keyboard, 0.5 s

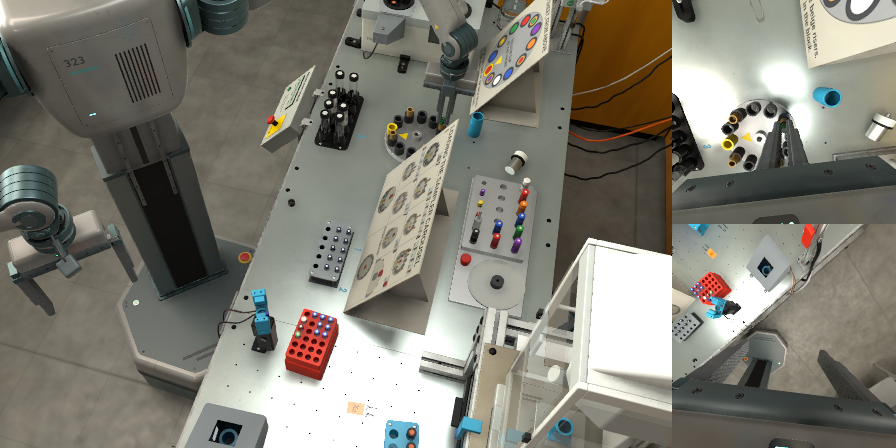R -411 949 505, 0 100 0, -90 0 -44, 128. L 281 1276 1192, -1 100 0, 96 1 -27, 10. Base. Camera 2254, 0 83 56, 100 0 0

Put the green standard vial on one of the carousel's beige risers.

L> s1 z14
